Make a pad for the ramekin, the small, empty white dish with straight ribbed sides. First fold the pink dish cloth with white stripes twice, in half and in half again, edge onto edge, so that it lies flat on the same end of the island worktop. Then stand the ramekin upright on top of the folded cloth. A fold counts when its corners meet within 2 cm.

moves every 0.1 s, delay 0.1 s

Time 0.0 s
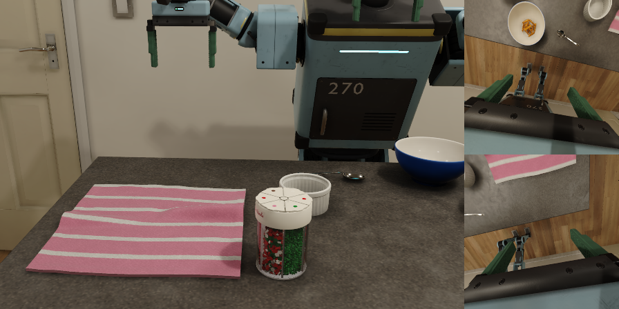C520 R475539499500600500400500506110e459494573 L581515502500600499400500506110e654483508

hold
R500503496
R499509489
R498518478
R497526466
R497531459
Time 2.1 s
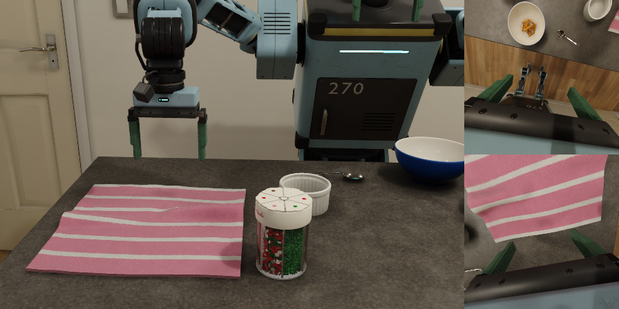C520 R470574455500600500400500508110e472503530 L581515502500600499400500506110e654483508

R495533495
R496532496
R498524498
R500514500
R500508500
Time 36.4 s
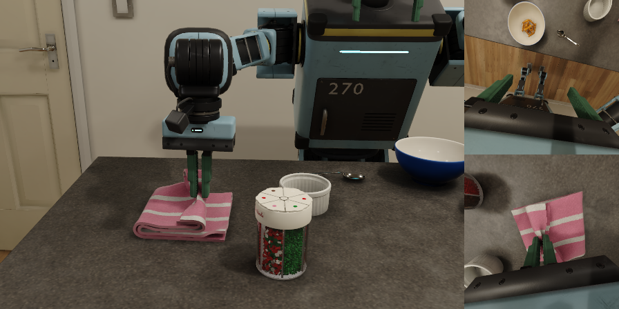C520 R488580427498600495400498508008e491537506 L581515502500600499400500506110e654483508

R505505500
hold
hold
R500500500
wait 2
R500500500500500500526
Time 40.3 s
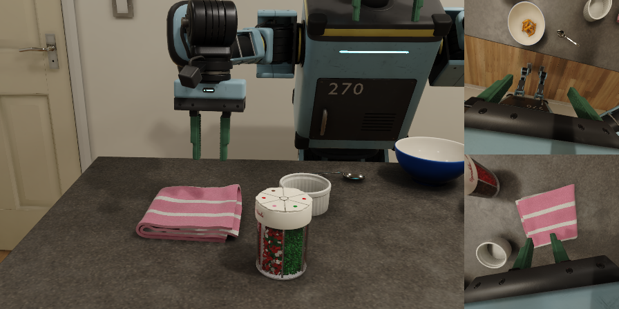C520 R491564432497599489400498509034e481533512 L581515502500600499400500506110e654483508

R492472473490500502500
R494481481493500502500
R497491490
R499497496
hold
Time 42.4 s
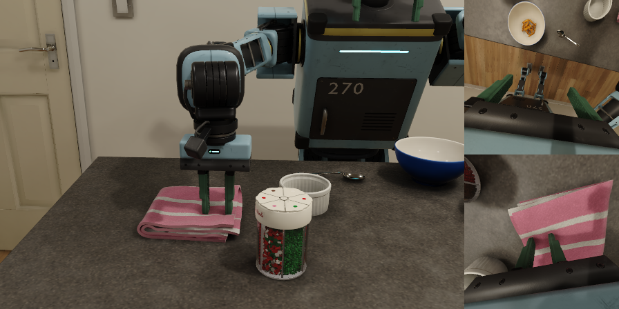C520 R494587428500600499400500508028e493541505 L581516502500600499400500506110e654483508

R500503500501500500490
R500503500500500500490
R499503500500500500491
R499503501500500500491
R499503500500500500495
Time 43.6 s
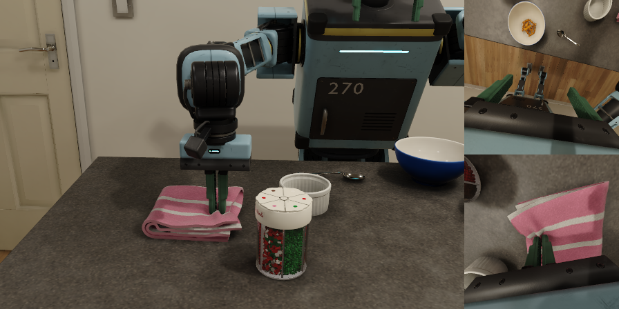C520 R494587428500600500400500508005e494541505 L581515502500600499400500506110e654483508

R498498500500500501500
R496492500499500501500
R494483500498500501500
R492476500498500500500
R493478500498500500500
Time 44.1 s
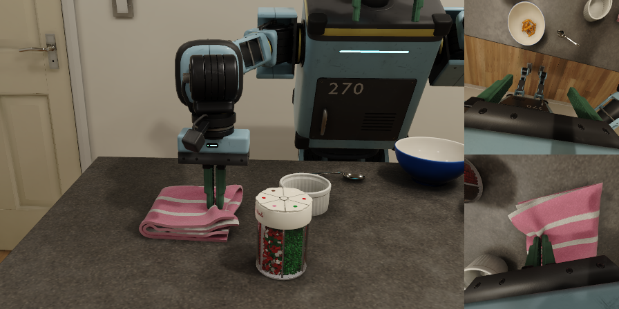C520 R493583428499600499400500509005e492539505 L581516502500600499400500506110e654483508

R495485500
hold
R499498500
hold
hold
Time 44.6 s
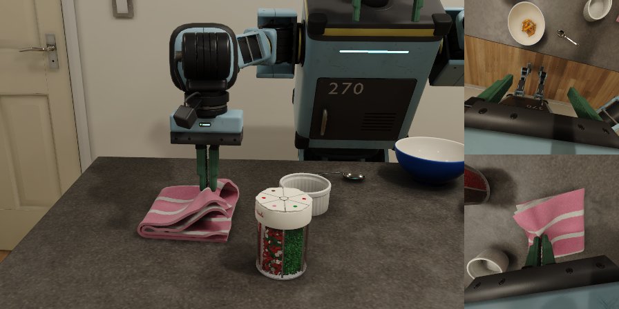C520 R490576428499600497400500509005e491536506 L581515502500600499400500506110e654483508

hold
hold
R494495500498500501500
R486489501497500501500
R475481502496500501500
R468477502496499502500
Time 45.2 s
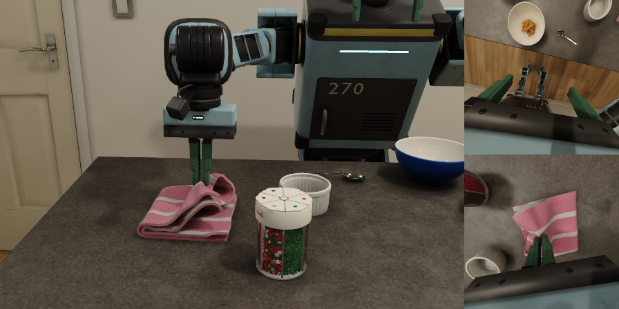C520 R486573429498600494400499509005e489535507 L581515502500600499400500506110e654483508

R464477502495500503500
R463480502494500503500e485487509
R462486502494500503500
R462492503495500503500
R469499502496500503500
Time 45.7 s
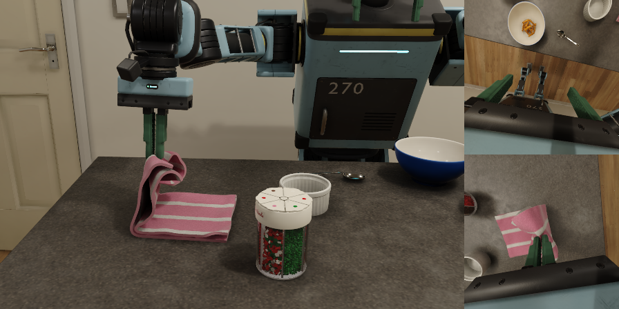C520 R467563430494599484400495509005e482529512 L581515502500600499400500506110e654483508

R478504501497500503500
R489504500
hold
hold
R501500500
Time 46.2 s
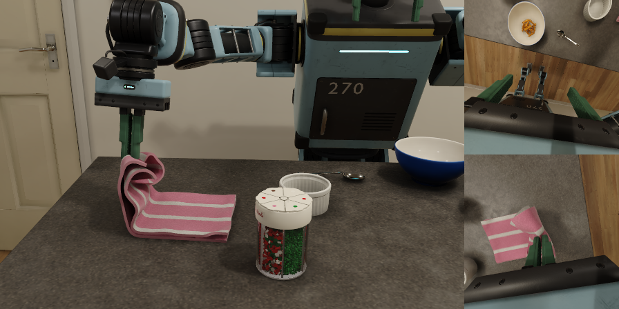C520 R459564431491598481401493509005e479530514 L581515502500600499400500506110e654483508

hold
hold
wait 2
R506498500499500496500
R514496499498499491500
R524498498498497485500
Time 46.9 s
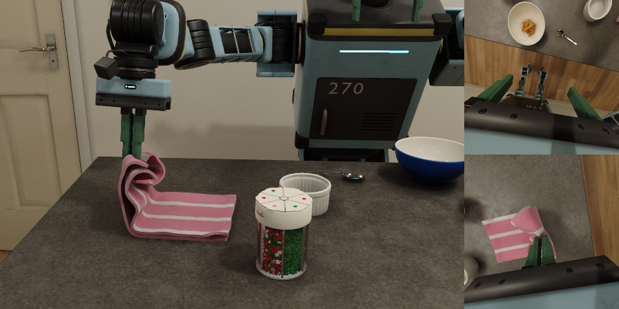C520 R460564431493598481401495509005e478530515 L581516502500600499400500506110e654483508

R531503498498496480500
R533510498498496479500
R531516498499496480500
R529520498499496480500
R527521498499496481500
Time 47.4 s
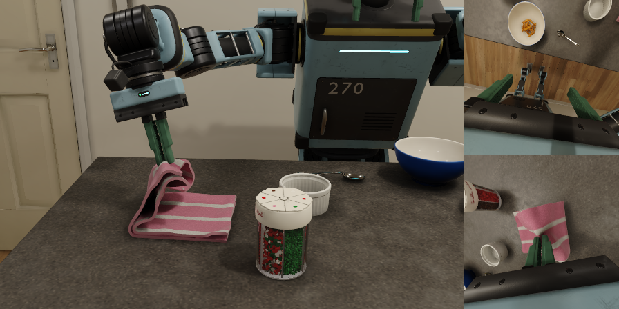C520 R475567429527594478404528502004e478535514 L581515502500600499400500506110e654483508

R521518499499497486500
R513512499499499491500
R506506500499499495500
hold
R500500500500500499500
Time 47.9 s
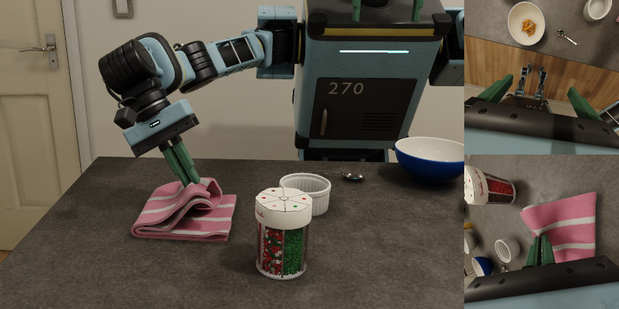C520 R485575429548585478413548497004e479542514 L581515502500600499400500506110e654483508

hold
hold
hold
hold
R506505500502500500500
R511510500504500500500
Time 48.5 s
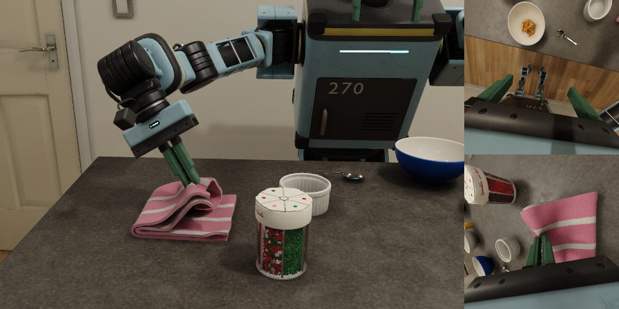C520 R485575429548585478413549497004e479542514 L581515502500600499400500506110e654483508

R510513499505500502500
R504512499505501505500
R495512500503502508500
R489512501502502510500e497499503
R486512502503501512500
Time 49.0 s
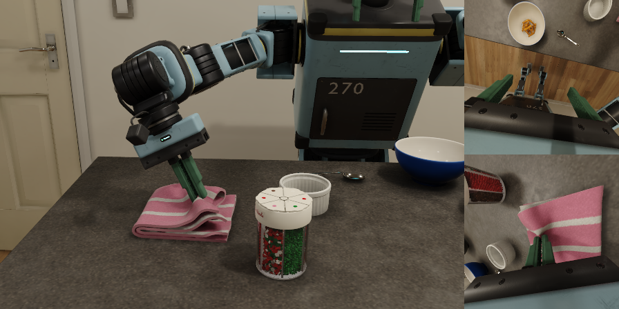C520 R487582428540590484409541502004e482543512 L581516502500600499400500506110e654483508

R488509501504501513500
R493506500503501509500
R499503500502501505500
R506502500503501502500
R512502499504500501500
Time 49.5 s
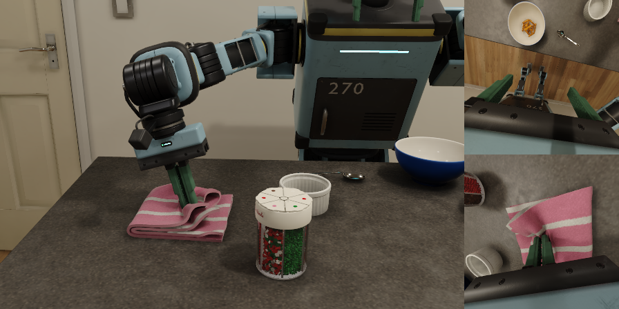C520 R483585429526596488404526506004e483542511 L581515502500600499400500506110e654483508

R516501498
R516501499
R509501500
hold
hold
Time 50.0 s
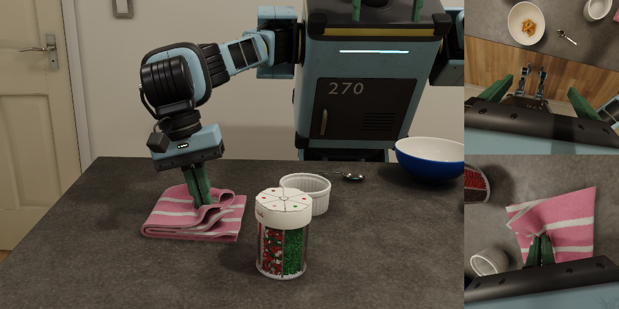C520 R489585428525596491404526506004e486542509 L581515502500600499400500506110e654483508

hold
R501501500500500500530
hold
hold
hold
hold
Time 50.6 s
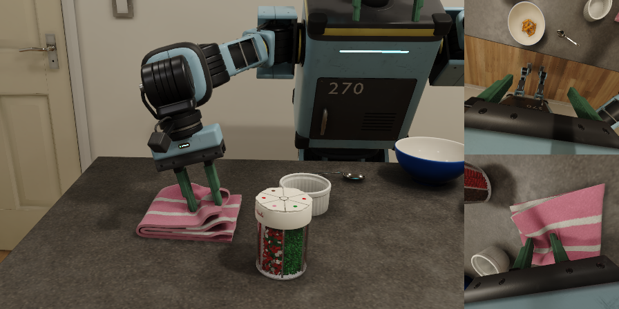C520 R490585428525596491404526506034e486542509 L581515502500600499400500506110e654483508

hold
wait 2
R502500499501500501500
R508499499502500503500
R514496499502501505500
R518494498503500506500
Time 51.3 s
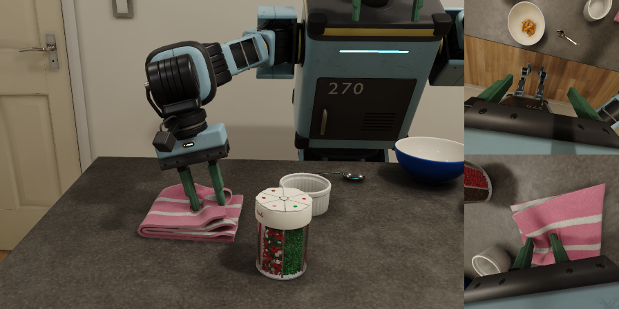C520 R492584428522597493403523507034e487542509 L581516502500600499400500506110e654483508

R515484498503500508500
R508470499504500512500
R501461500503500513500
R498461500500500510500
R496471500498500506500
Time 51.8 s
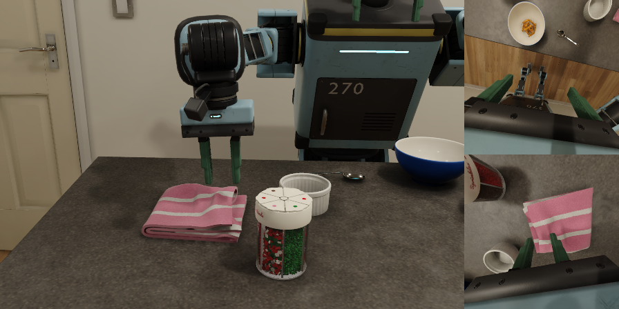C520 R497573428506600498400506508034e494534505 L581515502500600499400500506110e654483508

R497487500499500503500
R499498500
hold
hold
R497511501501501500503
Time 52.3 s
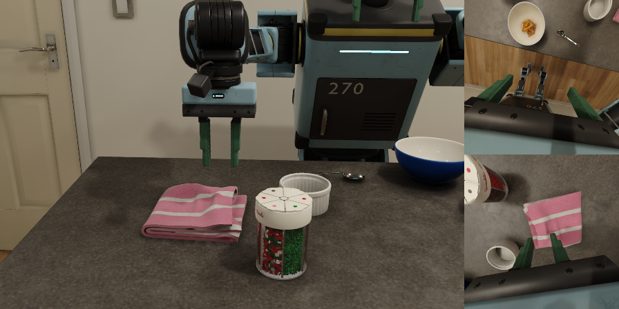C520 R496565428499600496400500508034e495530504 L581516502500600499400500506110e654483508

R495524501502502500500e497508501
R493534501502502499500
R493535501502502499500
R496531501
R499523500
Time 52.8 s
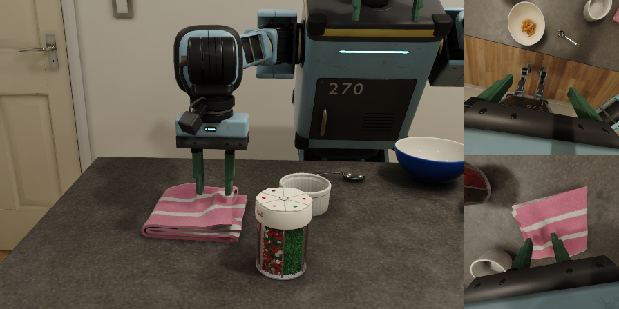C520 R493580428500600500401500511037e493535505 L581515502500600499400500506110e654483508

R499516500
R499511500
R500505500
R500502500
hold
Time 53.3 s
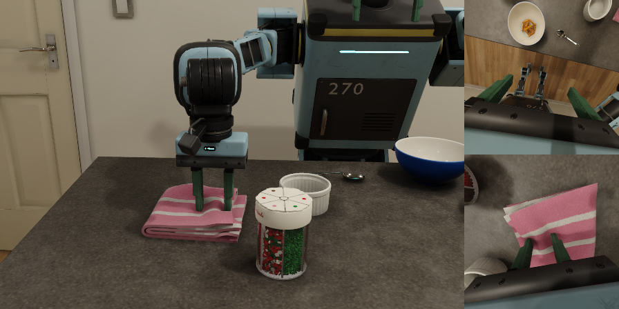C520 R493586428500600500401500511037e493540505 L581515502500600499400500506110e654483508

hold
R500501500500500500490
R500501500500500500490
R500501500500500500490
R500501500500500500490
R500500500500500500490
R500500500500500500491
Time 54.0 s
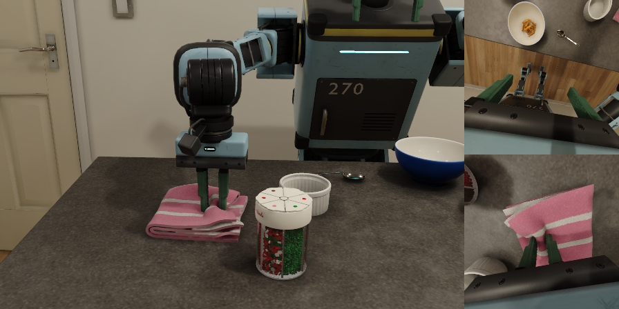C520 R493586428500600500401500511018e493540505 L581515502500600499400500506110e654483508

R500501500500500500491
R500501500500500500494
R500501500500500500494
R500501500500500500494
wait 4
R500499499
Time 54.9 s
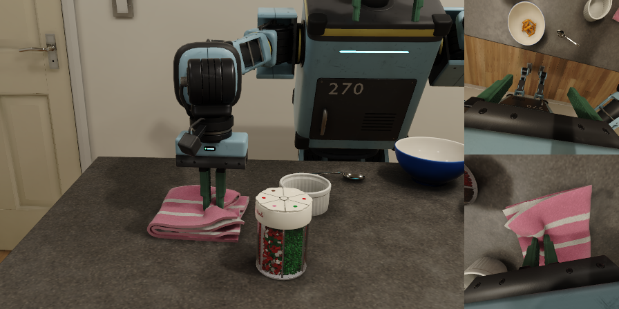C520 R493586428500600500401500511011e492540505 L581515502500600499400500506110e654483508

R497493500
R492484501499500500500
R482470501498500501500
R473460502496500501500
R465463504494500502500
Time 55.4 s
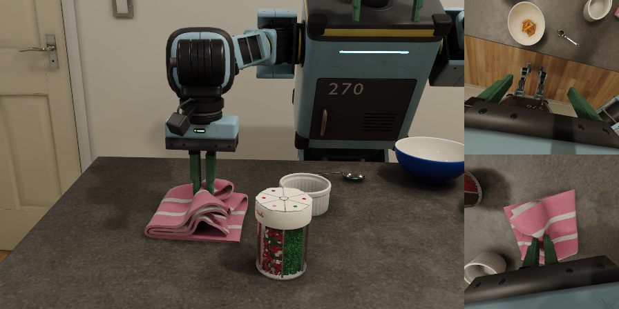C520 R487576429499600498401499511011e491536506 L581515502500600499400500506110e654483508

R459471505493500503500
R464480503494500503500
R476488502495500502500
R489494501
R497498500
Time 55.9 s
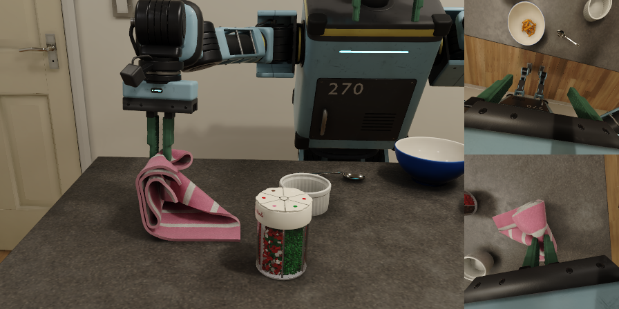C520 R470565431495599487401497512011e482531512 L581516502500600499400500506110e654483508

R499500500500500501500
R500501500
R500501500
hold
hold
hold
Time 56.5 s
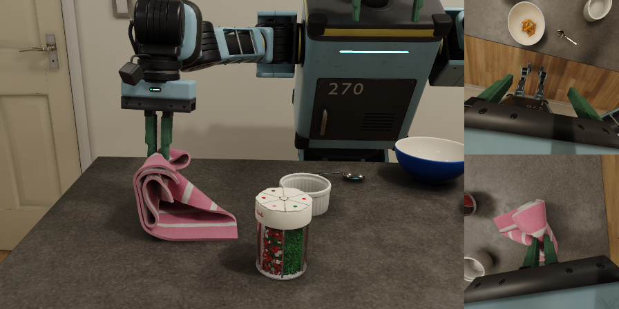C520 R470565431495599487401496512011e482531512 L581515502500600499400500506110e654483508

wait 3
R495501501
R488503501499500501500e495497504
R479507502498500502500
R474510503497500502500
R472515503497500502500
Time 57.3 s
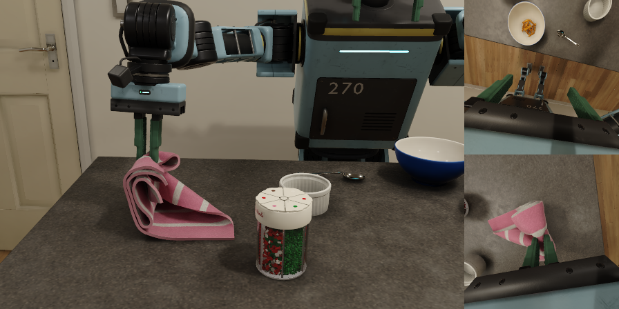C520 R464567432493599485401495512011e480530514 L581515502500600499400500506110e654483508

R474516502497500502500
R480513502498500502500
R488509502
R494505501499500501500
hold
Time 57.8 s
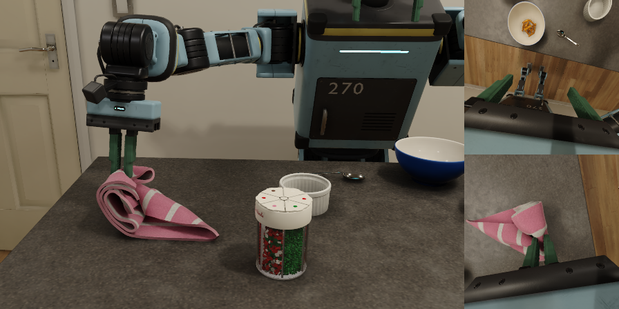C520 R454573433491598482401493512011e475534517 L581515502500600499400500506110e654483508

R500500500500500501500
hold
hold
hold
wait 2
R496503500
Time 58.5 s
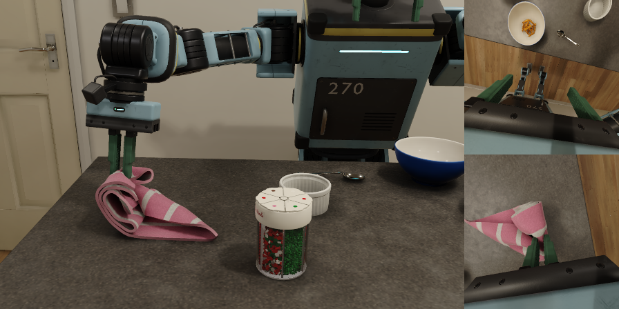C520 R453574433490598482401492512011e475534517 L581515502500600499400500506110e654483508

R491507500499500501500
R485512501498500502500
R480516502498500503500
R480517502497500503500
R483516502497500502500
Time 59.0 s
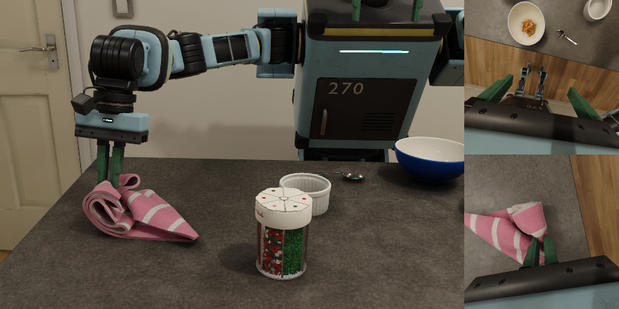C520 R447579433488597479401490512011e474537518 L581515502500600499400500506110e654483508

R488512502498500502500
R493508501499500502500
R496504500
hold
hold
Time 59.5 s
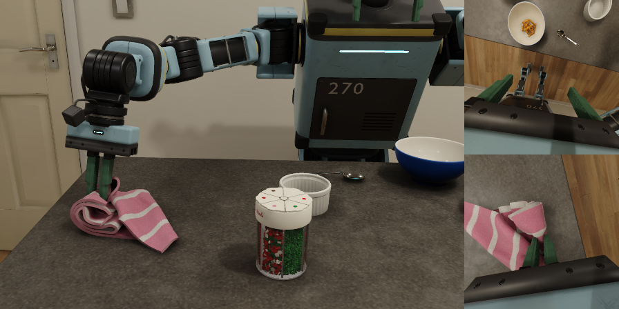C520 R442584434486596477401489513011e471540521 L581515502500600499400500506110e654483508

hold
R502500508501500500500
R505500517503500499500
R507500528505500497500
R510500535507500495500
R512499540509500495500e480498527
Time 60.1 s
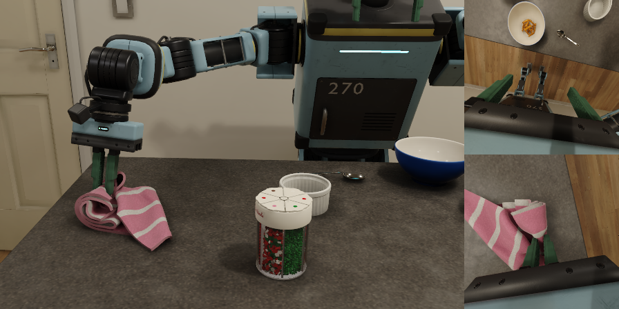C520 R444584441488597480401490513011e466541527 L581516502500600499400500506110e654483508

R513499542509500495500
R513499542509500495500
R512499540509500494500
R509499530507500495500
R506499521505500497500
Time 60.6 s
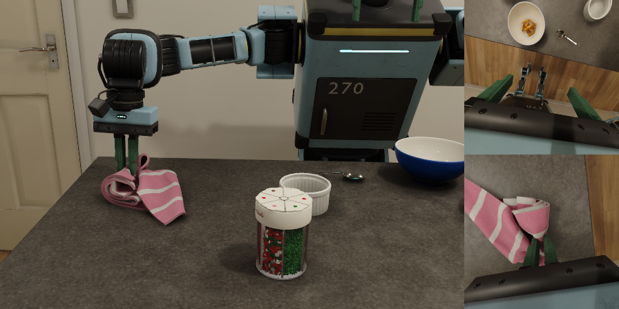C520 R451584463496600495401497512011e456541541 L581516502500600499400500506110e654483508

R504500511503500498500
hold
hold
hold
R500500500
R500500500500500499524
